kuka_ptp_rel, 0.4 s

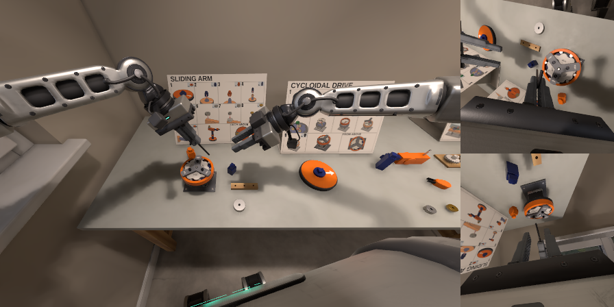R joints 95 63 -110 116 -61 31 135, 426 -118 205, 20 74 -64, -97 26 0, 28. L joints 90 26 -93 85 -69 68 -135, 463 0 211, -12 -45 -88, 15 87 -46, 5. Torso joints 459. Base. Head -14 49. Camera 116 -20 529, 64 -16 -75, -25 -97 0

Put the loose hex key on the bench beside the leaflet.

R: PTP_REL {A1 2.63, A2 -10.12, A3 -4.13, A4 -1.38, A5 -5.45, A6 -6.71, A7 10.63}
L: PTP_REL {A1 -4.60, A2 4.95, A3 3.39, A4 3.71, A5 4.97, A6 -5.21, A7 -8.72}
L: GRIP(0.4)
SET_torso({t1 1.6})
